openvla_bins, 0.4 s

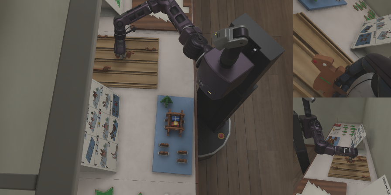R -132 -239 1614, 0 37 93, -2 93 -37, 3, tips 12 31 103, 20 46 105, 5 47 104, -8 34 51, -18 33 46. Base. Camera 1485, 0 -37 -93

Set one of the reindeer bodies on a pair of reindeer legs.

128 127 127 128 128 128 0 128 125 130 128 129 129 129 129 129 128 128 126 128 129 127 128 128 128
